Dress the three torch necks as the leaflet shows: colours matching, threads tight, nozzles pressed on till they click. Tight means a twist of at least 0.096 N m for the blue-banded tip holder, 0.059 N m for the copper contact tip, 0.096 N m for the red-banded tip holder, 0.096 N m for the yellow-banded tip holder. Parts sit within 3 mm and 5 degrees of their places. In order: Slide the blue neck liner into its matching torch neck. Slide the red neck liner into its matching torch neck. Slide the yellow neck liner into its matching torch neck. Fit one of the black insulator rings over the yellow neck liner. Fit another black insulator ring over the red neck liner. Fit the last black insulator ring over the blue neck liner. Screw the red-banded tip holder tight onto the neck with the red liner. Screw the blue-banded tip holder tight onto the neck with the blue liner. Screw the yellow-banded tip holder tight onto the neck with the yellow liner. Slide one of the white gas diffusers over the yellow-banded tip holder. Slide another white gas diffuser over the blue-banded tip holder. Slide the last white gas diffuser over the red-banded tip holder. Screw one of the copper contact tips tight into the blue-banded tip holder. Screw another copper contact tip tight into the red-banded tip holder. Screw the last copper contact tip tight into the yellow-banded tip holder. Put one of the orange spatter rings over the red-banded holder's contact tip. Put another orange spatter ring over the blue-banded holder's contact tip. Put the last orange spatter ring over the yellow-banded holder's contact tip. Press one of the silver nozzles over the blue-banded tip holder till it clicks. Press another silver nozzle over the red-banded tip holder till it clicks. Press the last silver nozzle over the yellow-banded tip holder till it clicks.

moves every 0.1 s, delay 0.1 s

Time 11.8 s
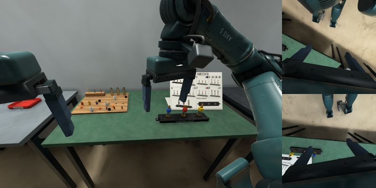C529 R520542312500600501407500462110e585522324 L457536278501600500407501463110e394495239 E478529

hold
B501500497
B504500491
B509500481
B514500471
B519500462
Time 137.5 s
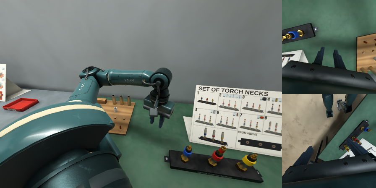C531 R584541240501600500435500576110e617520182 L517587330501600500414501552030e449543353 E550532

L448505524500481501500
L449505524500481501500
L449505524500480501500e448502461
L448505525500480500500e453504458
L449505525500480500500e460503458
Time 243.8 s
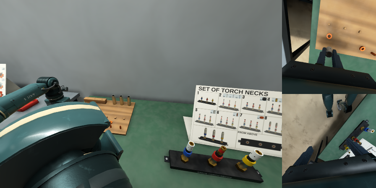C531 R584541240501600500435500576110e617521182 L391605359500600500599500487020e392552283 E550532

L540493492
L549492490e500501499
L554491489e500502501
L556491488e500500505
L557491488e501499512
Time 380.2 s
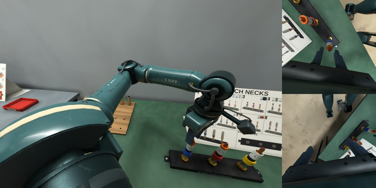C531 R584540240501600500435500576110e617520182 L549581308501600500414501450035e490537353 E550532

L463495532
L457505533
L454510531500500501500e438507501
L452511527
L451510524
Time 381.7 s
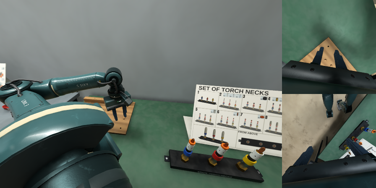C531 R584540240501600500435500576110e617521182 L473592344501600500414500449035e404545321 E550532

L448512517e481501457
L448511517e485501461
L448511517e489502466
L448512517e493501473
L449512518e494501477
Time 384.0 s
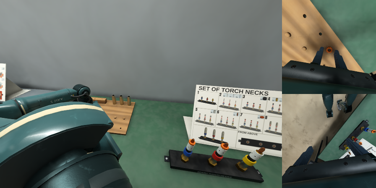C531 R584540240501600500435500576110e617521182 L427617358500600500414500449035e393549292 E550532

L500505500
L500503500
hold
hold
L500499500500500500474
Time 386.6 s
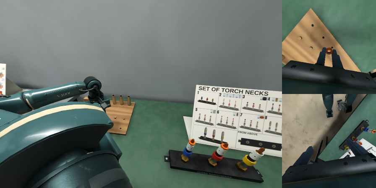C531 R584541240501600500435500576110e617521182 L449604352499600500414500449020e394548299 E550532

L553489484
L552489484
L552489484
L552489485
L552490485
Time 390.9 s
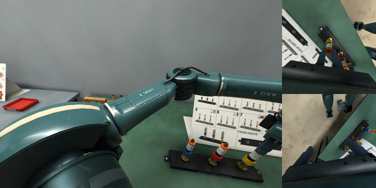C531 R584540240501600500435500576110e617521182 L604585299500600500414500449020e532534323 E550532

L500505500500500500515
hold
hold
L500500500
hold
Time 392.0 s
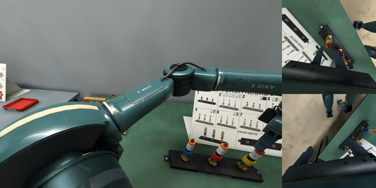C531 R584540240501600500435500576110e617521183 L600578301500600500414500450035e530532325 E550532

L458499533500500501507
L456504534
L456505533
L456504533
L455504534
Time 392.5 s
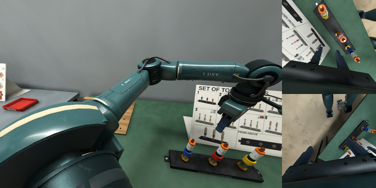C531 R584540240501600500435500576110e617521182 L578578318500600501414501450042e511532343 E550532

L455505534499500501500
L456505534e451503518
L457505534
L457504534
L456505534
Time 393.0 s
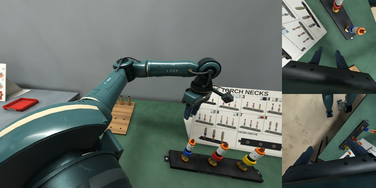C531 R584540240501600500435500576110e617521182 L553580338500600500414500450042e480535355 E550532

L456504533
L456504534
L457504534
L457504534
L457504534
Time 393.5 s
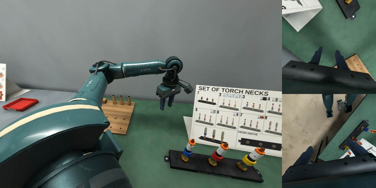C531 R584540240501600500435500576110e617521182 L532582354500600500414500450042e460538355 E550532

L457504534
L457504534
L457504534
L457504534
L457504534
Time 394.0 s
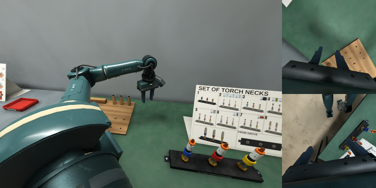C531 R584540240501600500435500576110e617521182 L509585372500600500414500449042e439542350 E550532

L456504534
L457504534
L457504534
L457504535
L457504535
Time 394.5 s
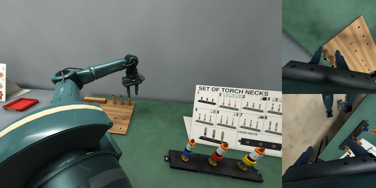C531 R584540240501600500435500576110e617521182 L486587389500600500414500449042e428544344 E550532

L457505534
L457506533
L463510529
L472514523
L485516512
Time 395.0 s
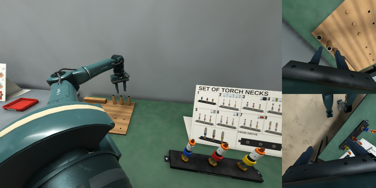C531 R584540240501600500435500576110e617521182 L465591406501600500414500449042e425544342 E550532

L496514504
L501508500
hold
L500501500
hold
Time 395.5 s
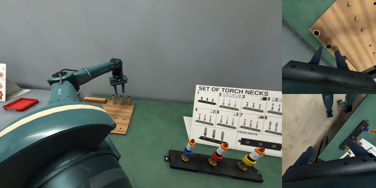C531 R584540240501600500435500576110e617521182 L463595408500600500414500449042e425544342 E550532

L500500500
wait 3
L502507499
L504514497
L504520497
L502522498
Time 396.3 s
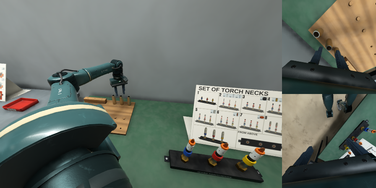C531 R584540240501600500435500576110e617521182 L463598407500600500414500449042e425545342 E550532

L501522499
L500520500
L500516500
L500513500
L500509500
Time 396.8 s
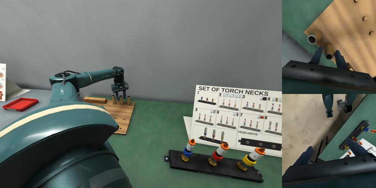C531 R584540240501600500435500576110e617521182 L464609407500600500414500449042e425546342 E550532

L500505500
L500502500
hold
hold
L500500500499500500474
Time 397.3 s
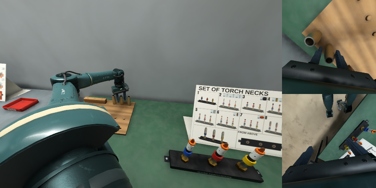C531 R584540240501600500435500576110e617521182 L464611407500600501414500449042e425546343 E550532

hold
L500500500500500500500
hold
hold
hold
L500496500
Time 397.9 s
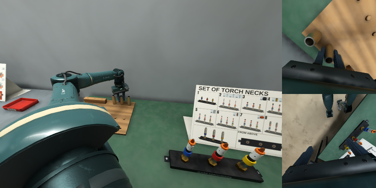C531 R584540240501600500435500576110e617521182 L464611407500600500414500449028e425546343 E550532

L500489500
L500481500
L500476500
L500477500
L500483500
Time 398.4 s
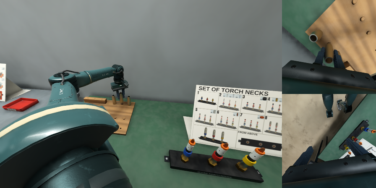C531 R584540240501600500435500576110e617521182 L464603407500600500414500449028e425545342 E550532

L500491500
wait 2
L501499500
hold
L502498495
L506496485
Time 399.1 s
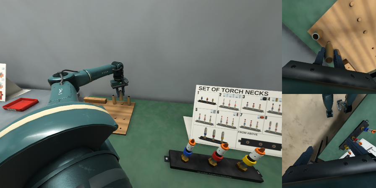C531 R584540240501600500435500576110e617521182 L464600407500600500414500449028e425545342 E550532

L511492473
L517489462
L522487456
L525486454
L527485455
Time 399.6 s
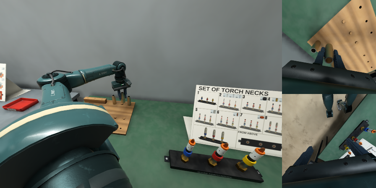C531 R584540240501600500435500576110e617521182 L471596392500600501414500449028e419544337 E550532

L530485456
L532485457
L533486458
L534485460
L535485461
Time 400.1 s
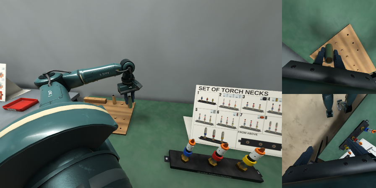C531 R584540240501600500435500576110e617521182 L486588370499600501414500449028e419543338 E550532

L536485461
Re500500499 L536486462e528497518
L537486463
L537485464
L537486463
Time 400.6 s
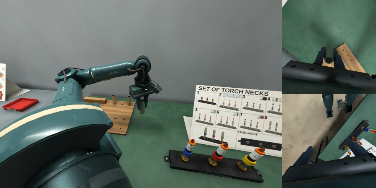C531 R584540240501600500435500576110e617520182 L505581350500600501414500449028e432543347 E550532

L537485464
L537485464
L537486464
L538486463e554485506
L538486464
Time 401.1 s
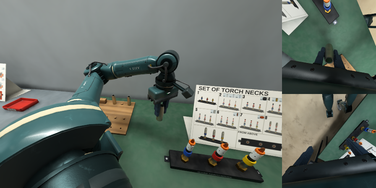C531 R584540240501600500435501576110e617521182 L527573329499600500414499450028e463537356 E550532

L538485464
L536487464500500499500e549477492
L534491467e543476489
L529499472e536486490
L520506481e526498493
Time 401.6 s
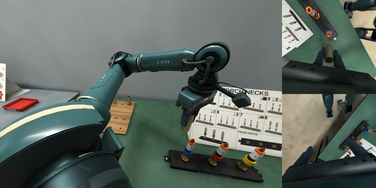C531 R584540240501600500435500576110e617520182 L546566310500600500414500450028e488527352 E550532

L509511492e512503497
L502510498
L499505500
hold
hold
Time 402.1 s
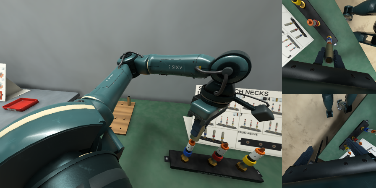C531 R584540240501600500435500576110e617521182 L550570307500600500414500450028e491529352 E550532

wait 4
L500503500
L500508500
L500511500
L500511500
L500510500
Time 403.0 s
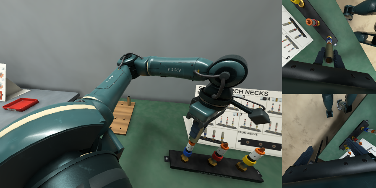C531 R584540240501600500435500576110e617521182 L550573307500600500414500450028e491530352 E550532

L499509500
L499507500
L500504500
hold
hold
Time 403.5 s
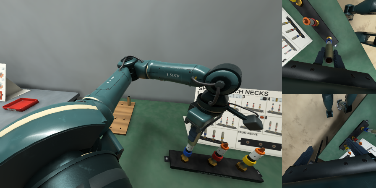C531 R584540240501600500435500576110e617521182 L550578307500600500414500450028e490532352 E550532

L500500500
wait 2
L500504500
L500508499
L500513500
L500515500
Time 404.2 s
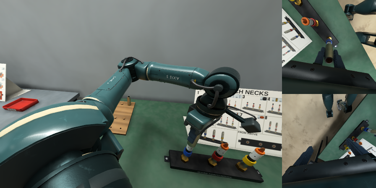C531 R584540240501600500435500576110e617521182 L550580307500600500414500449028e491533352 E550532

L499516500
L500515500
L500513500
L500511500
L499511500
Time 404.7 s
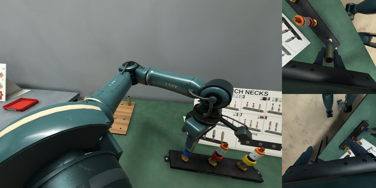C531 R584540240501600500435500576110e617521182 L550588307500600500414500449028e491537353 E550532

L500512500
L500511500
L500511500
hold
hold
hold
